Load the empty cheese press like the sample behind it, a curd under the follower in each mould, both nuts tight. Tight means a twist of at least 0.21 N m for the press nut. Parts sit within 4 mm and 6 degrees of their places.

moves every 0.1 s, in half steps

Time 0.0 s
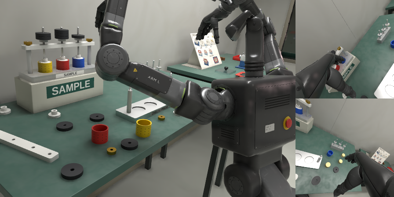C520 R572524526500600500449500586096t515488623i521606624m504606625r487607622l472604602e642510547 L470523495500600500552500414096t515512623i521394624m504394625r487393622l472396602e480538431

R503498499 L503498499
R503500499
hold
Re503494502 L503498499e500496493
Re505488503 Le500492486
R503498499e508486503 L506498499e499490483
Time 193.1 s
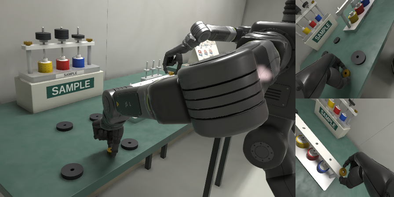C520 R537565532500600500407500536019t511523625i519569626m507545570r490541562l479541556e629519563 L484599408500600500539500408012t515472624i515435625m507455563r490457556l478458551e529520324

Rt485508500i513493500
Rt491509500i508492500
Rt500510500i501491499
Rt507511499i495490498
Rt509510499i494490497
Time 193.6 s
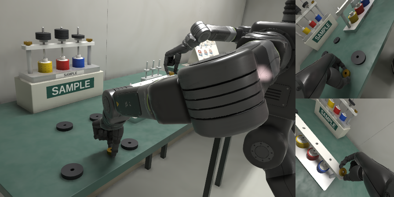C520 R537565532500600500407500536002t499534625i530558625m507545570r490541562l479541556e629519563 L484599408500600500539500408012t515472624i515435625m507455563r490457556l478458551e529520324

Rt509506500i495494498
Rt509505500
Rt510505500i495495498
Rt511505499i494495498
Rt511506498i493494497
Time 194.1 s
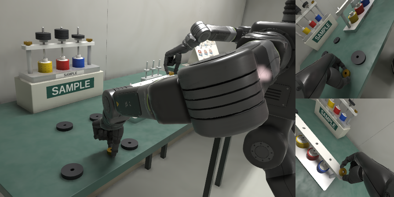C520 R537565532500600500407500536007t503532625i525561626m507545570r490541562l479541556e629519563 L484599408500600500539500408012t515472624i515435625m507455563r490457556l478458551e529520324

Rt512507497i494494497
Rt511508497i494493497
Rt510509498i495492498
Rt508510498
Rt503499500i498502500
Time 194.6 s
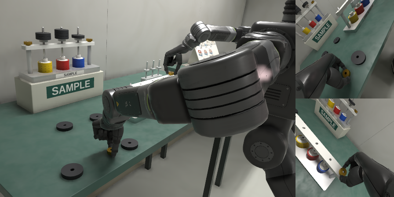C520 R537565532500600500407500536012t513528625i515565626m507545570r490541562l479541556e629519563 L484599408500600500539500408012t515472624i515435625m507455563r490457556l478458551e529520324

Rt501496500i499505500
Rt500496500i501505500
Rt494498500i506502500
Rt488502500i512498500
Rt484506500i514493500
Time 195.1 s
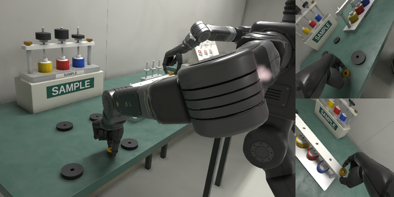C520 R537565531500600500407500536018t508524625i521569626m507545570r490541562l479541556e629519563 L484599408500600500539500408012t515472624i515435625m507455563r490457556l478458551e529520323

Rt489508500i511492500
Rt497509499i504492499
Rt505511499i497491498
Rt508511499i494490497
Rt509506500i495493498
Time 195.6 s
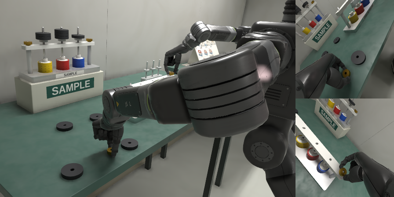C520 R537565532500600500407500536003t499534625i530558625m507545570r490541562l479541556e629519563 L484599408500600500539500408012t515472624i515435625m507455563r490457556l478458551e529520324

Rt509505500
Rt509505499i495494498
Rt510505499i494495498
Rt510506499i493495498
R502500501t511507498i493494497
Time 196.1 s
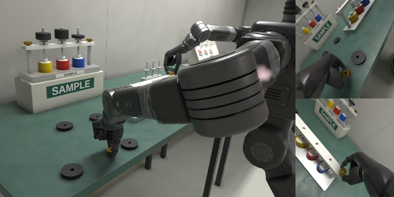C520 R537565532500600500407500536007t504531625i525561626m507545570r490541562l479541556e629519563 L484599408500600500539500408012t515472624i515435625m507455563r490457556l478458551e529520324

Rt511508498i494493497
Rt511509497i495492497
hold
Rt504499500i497501500
Rt502497500i499504500
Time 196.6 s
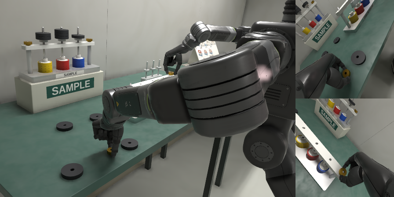C520 R537566532500600500407500536012t514527625i516565626m507545570r490541562l479541556e629519563 L484599408500600500539500408012t515472624i515435625m507455563r490457556l478458551e529520324

Rt501496500i499505500
Rt497497500i503503500
Rt490500500i509500500
Rt485505500i514495500
Rt486508500i513493500
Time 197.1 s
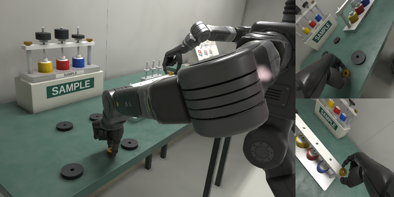C520 R537566531500600500407500536016t505525625i524568626m507545570r490541562l479541556e629519563 L484599408500600500539500408012t515472624i515435625m507455563r490457556l478458551e529520323

Rt493509500i507492500
Rt501510500i499491499
Rt508511500i495490498
Rt509510499i494490497
Rt509506500i495494498
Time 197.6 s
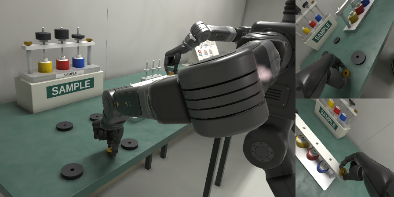C520 R537565531500600500407500536003t499534625i529558626m507545570r490541562l479541556e629519563 L484599408500600500539500408012t515472624i515435625m507455563r490457556l478458551e529520324

Rt509505499
Rt510505499i495495498
Rt511506498i494495497
Rt511507498i493495497
Rt511508498i493494497
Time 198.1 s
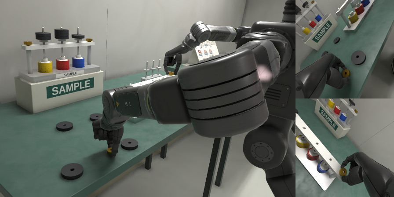C520 R537566531500600500407500536009t506529625i523563626m507545570r490541562l479541556e629519563 L484599408500600500539500408012t515472624i515435625m507455563r490457556l478458551e529520323

Rt510509498i494492498
Rt509510497i496491497
Ri498491498
Rt501498500i498502500
Rt500495500i499505500
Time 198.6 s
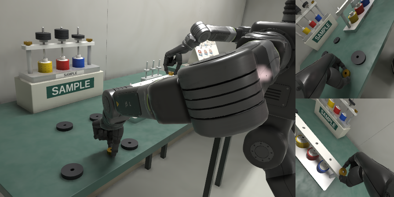C520 R537566532500600500407500536013t515527625i515565626m507545570r490541562l479541556e629519563 L484599408500600500539500408012t515472624i515435625m507455563r490457556l478458551e529520324

Rt498496500i501505500
Rt493499500i507502500
Rt487503500i512497500
Rt485507500i514493500
Rt490509499i510492499
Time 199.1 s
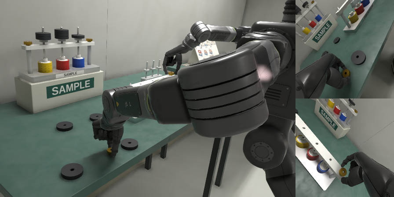C520 R537565532500600500407500536015t502526625i527566626m507545570r490541562l479541556e629519563 L484599408500600500539500408012t515472624i515435625m507455563r490457556l478458551e529520324

Rt498509499i502492499
Rt505510499i496490498
Rt509510500i494490498
Rt509506500i495493498
Rt509506500
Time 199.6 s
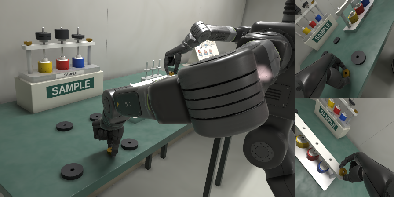C520 R537565532500600500407500536003t500534625i529559626m507545570r490541562l479541556e629519563 L484599408500600500539500408012t515472624i515435625m507455563r490457556l478458551e529520324

Rt509506499i495494498
Rt510505499i494494498
Rt511506498i493495497
Rt512506498i493494497
Rt512508498i494493497
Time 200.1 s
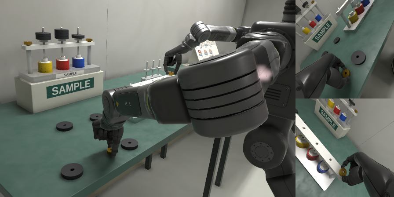C520 R537566532500600500407500536009t504530625i523563626m507545570r490541562l479541556e629519563 L484599408500600500539500408012t515472624i515435625m507455563r490457556l478458551e529520324

Rt511509498i495492498
Rt510510498
Rt505499500i498501500
Rt502496500i499504500
Rt501495500i500504500
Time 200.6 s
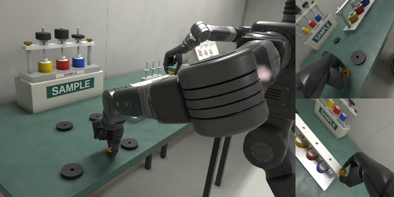C520 R537566532500600500407500536014t513527625i515566626m507545570r490541562l479541556e629519563 L484599408500600500539500408012t515472624i515435625m507455563r490457556l478458551e529520324

Rt496498500i504502500
Rt489501500i510499500
Rt485506500i514495500
Rt487508499i513493499
Rt495509499i506492499
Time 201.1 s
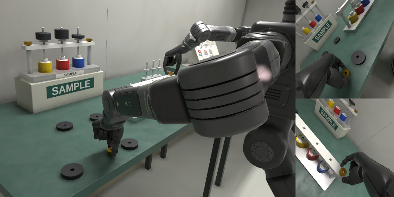C520 R537565531500600500407500536012t499528625i530565626m507545570r490541562l479541556e629519563 L484599408500600500539500408012t515472624i515435625m507455563r490457556l478458551e529520323

Rt503510499i499491498
Rt508511500i494489498
Rt509507500i494492498
Rt509506500i495494498
Ri495494498
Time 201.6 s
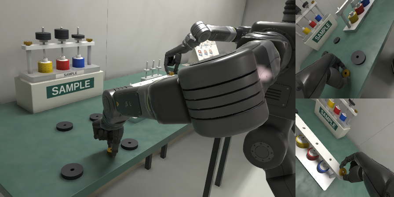C520 R537565531500600500407500536003t500534625i528559626m507545570r490541562l479541556e629519563 L484599408500600500539500408012t515472624i515435625m507455563r490457556l478458551e529520324

Rt510505499i495495498
Rt511506498i494495497
Rt512506498i494494497
Rt512507498i494493497
Rt511509498i494492498
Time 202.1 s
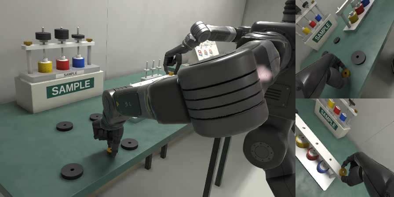C520 R537566532500600500407500536011t508529625i521563626m507545570r490541562l479541556e629519563 L484599408500600500539500408012t515472624i515435625m507455563r490457556l478458551e529520323

Rt510510498i495492498
Rt505500500i496501500
Rt502497500i498503500
Rt501496499i500505499
Rt498497499i503503499
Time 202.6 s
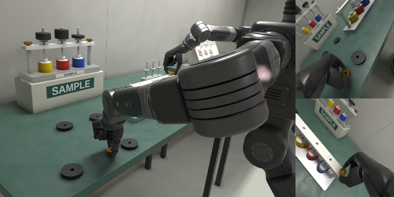C520 R537565532500600500407500536016t514525625i515568626m507545570r490541562l479541556e629519563 L484599408500600500539500408012t515472624i515435625m507455563r490457556l478458551e529520324

Rt492500500i508501500
Rt486504500i513496500
Rt485508500i513493500
Rt491508500i508492500
Rt500509500i501491500
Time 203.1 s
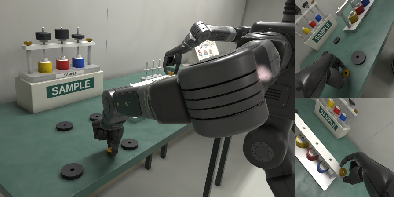C520 R537565532500600500407500536009t497530625i531563626m507545570r490541562l479541556e629519563 L484599408500600500539500408012t515472624i515435625m507455563r490457556l478458551e529520324

Rt507511499i496490498
Rt509510499i494490497
Rt509506500i495494498
Rt509505500
Rt510505500i495495498
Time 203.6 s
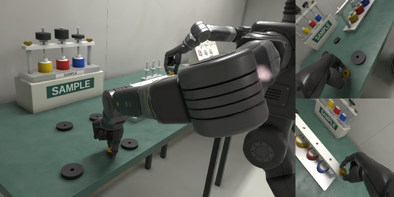C520 R537566532500600500407500536004t501533625i528559626m507545570r490541562l479541556e629519563 L484599408500600500539500408012t515472624i515435625m507455563r490457556l478458551e529520324

Rt510506499i494495498
Rt511506498i493495497
Rt512507498i494494497
Rt511508497i494493497
Rt510509497i495492497
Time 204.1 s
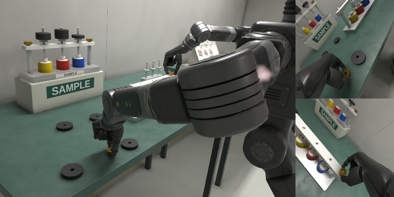C520 R537566532500600500407500536011t509528625i519564626m507545570r490541562l479541556e629519563 L484599408500600500539500408012t515472624i515435625m507455563r490457556l478458551e529520324

Ri497491498
Rt503499500i498502500
R502498501t501496500i499505500
Rt500496500i501505500
Rt495498500i506502500
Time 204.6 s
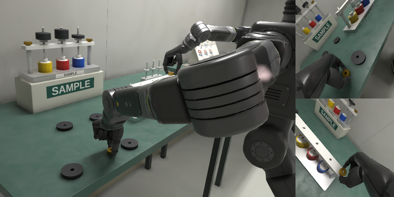C520 R537566532500600500407500536016t514525625i515568626m507545570r490541562l479541556e629519563 L484599408500600500539500408012t515472624i515435625m507455563r490457556l478458551e529520323

Rt488502500i511498500
Rt485506500i514494500
Rt488508500i510492500
Rt496509500i504492500
Rt504510499i497490498
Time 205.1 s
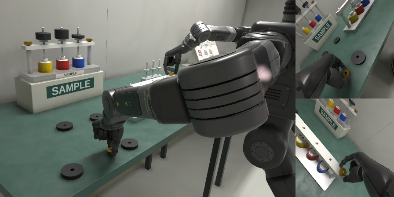C520 R537566532500600500407500536007t497531625i531562626m507545570r490541562l479541556e629519563 L484599408500600500539500408012t515472624i515435625m507455563r490457556l478458551e529520323

Rt508511499i494489497
Rt509506500i495493498
Rt509505500
Rt509505500i495494498
Rt510505499i494494497
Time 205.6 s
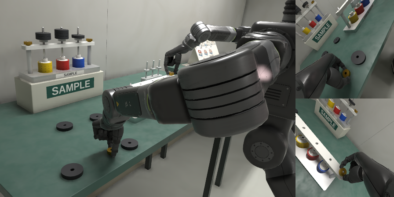C520 R537566532500600500407500536004t502533625i528560626m507545570r490541562l479541556e629519563 L484599408500600500539500408012t515472624i515435625m507455563r490457556l478458551e529520324

Rt511506498i494494497
Rt511507498i493494497
Rt511508497i494493497
Rt510509498i494492498
Rt509510498
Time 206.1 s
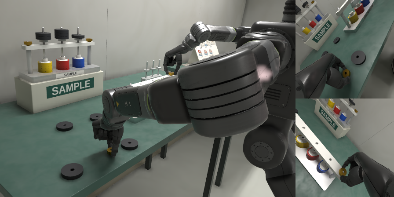C520 R537566532500600500407500536011t511528625i518564626m507545570r490541562l479541556e629519563 L484599408500600500539500408012t515472624i515435625m507455563r490457556l478458551e529520324

Rt504499500i497501500
Rt502496500i499504500
Rt501495499i500505499
Rt497497500i504503500
Rt490500500i509500500
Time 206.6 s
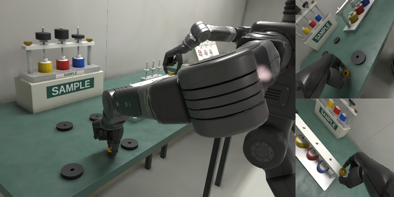C520 R537566532500600500407500536018t514524625i516569626m507545570r490541562l479541556e629519563 L484599408500600500539500408012t515472624i515435625m507455563r490457556l478458551e529520323

Rt485505500i513495500
Rt486508500i513492500
Rt493509500i507492500
Rt502510500i500491499
Rt508511499i495490497
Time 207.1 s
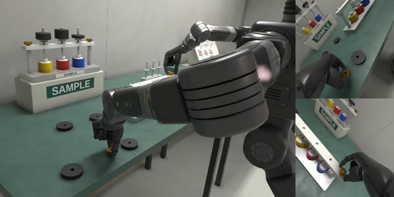C520 R537566532500600500407500536005t498533625i531560626m507545570r490541562l479541556e629519563 L484599408500600500539500408012t515472624i515435625m507455563r490457556l478458551e529520323

Rt508510499i494490497
Rt509506500i495494498
Rt509505500i495494498
Rt510505499i494495498
R501500503t511505498i494495497
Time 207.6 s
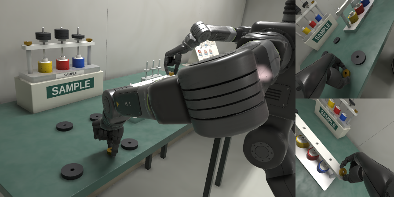C520 R537566531500600500407500536004t502533625i527560626m507545570r490541562l479541556e629519563 L484599408500600500539500408012t515472624i515435625m507455563r490457556l478458551e529520323

Rt511506498i493494497
Rt511507498i494493497
Rt510509498i494493498
Rt509510498i496492498
Rt507510497
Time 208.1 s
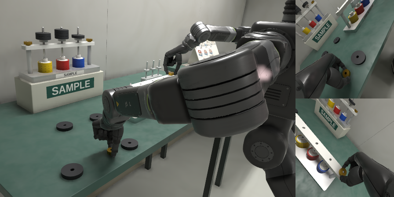C520 R537566532500600500407500536012t512528625i517564626m507545570r490541562l479541556e629519563 L484599408500600500539500408012t515472624i515435625m507455563r490457556l478458551e529520324

Rt502498500i498503500
Rt501495500i499505500
Rt499495500i501505500
Rt493498500i507502500
Rt487503500i512497500
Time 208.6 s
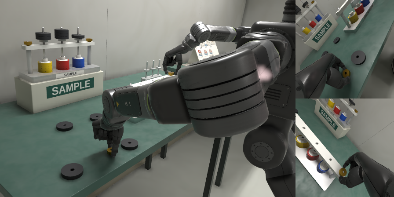C520 R537566532500600500407500536019t512523625i518570626m507545570r490541562l479541556e629519563 L484599408500600500539500408012t515472624i515435625m507455563r490457556l478458551e529520324

Rt485507500i514493500
Rt490509499i510492499
Rt498509499i502492499
Rt505511499i496490498
Rt509510500i494490498
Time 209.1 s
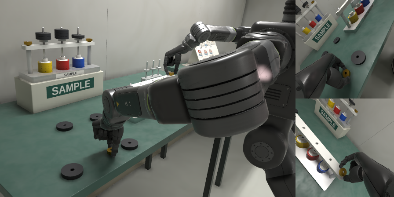C520 R537566532500600500407500536003t499533625i530559625m507545570r490541562l479541556e629519563 L484599408500600500539500408012t515472624i515435625m507455563r490457556l478458551e529520324

Rt509507500i495493498
Rt509506500i495494498
Rt510506499i495494498
Rt511506499i495494498
Rt511506498i494494497
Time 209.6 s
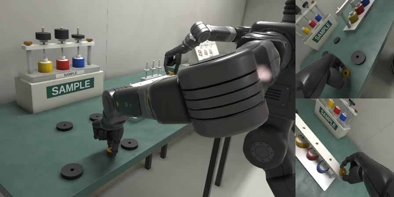C520 R537566532500600500407500536006t503532625i526560626m507545570r490541562l479541556e629519563 L484599408500600500539500408012t515472624i515435625m507455563r490457556l478458551e529520324

Rt512507498i494494497
Rt512508498i493493497
Rt511509497i494492497
hold
Rt504500500i498502500
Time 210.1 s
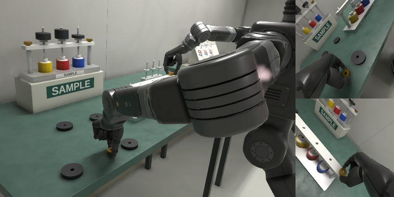C520 R537566532500600500407500536012t513527625i516564626m507545570r490541562l479541556e629519563 L484599408500600500539500408012t515472624i515435625m507455563r490457556l478458551e529520324

Rt501497500i499505500
Rt500496500i500505500
Rt495498500i504503500
Rt489501500i510499500
Rt485506500i514494500
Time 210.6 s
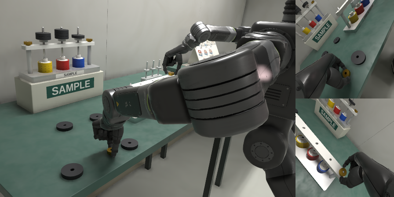C520 R537566532500600500407500536018t509524625i520569626m507545570r490541562l479541556e629519563 L484599408500600500539500408012t515472624i515435625m507455563r490457556l478458551e529520324

Rt487508500i513492500
Rt495509500i506492500
Rt503510500i498491499
Rt509511499i494490497
Rt510507500
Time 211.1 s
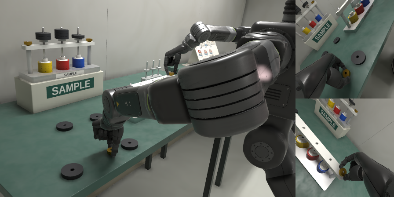C520 R537566532500600500407500536002t499534625i529558625m507545570r490541562l479541556e629519563 L484599408500600500539500408012t515472624i515435625m507455563r490457556l478458551e529520324

Ri495494498
Rt509505499
Rt510505499i495495498
Rt511506498i494494497
Rt511506498i493494497
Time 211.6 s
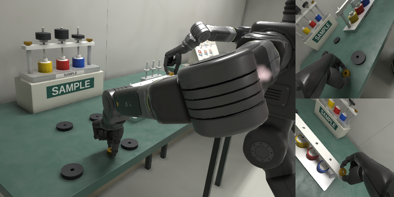C520 R537566532500600500407500536007t504531625i525561626m507545570r490541562l479541556e629519563 L484599408500600500539500408012t515472624i515435625m507455563r490457556l478458551e529520324

Rt511507498i493494497
Rt511509498i494493498
Rt510510498
Rt505500500i497501500
Rt503498500i499503500
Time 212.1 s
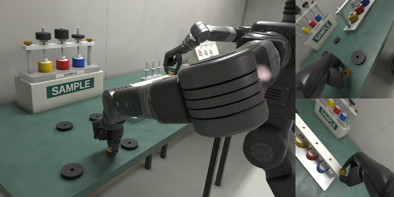C520 R537566532500600500407500536013t513527625i516565626m507545570r490541562l479541556e629519563 L484599408500600500539500408012t515472624i515435625m507455563r490457556l478458551e529520324

Rt501496500i499505500
Rt498497500i502504500
Rt492500500i508501500
Rt486504500i513496500
Rt485508499i514492499
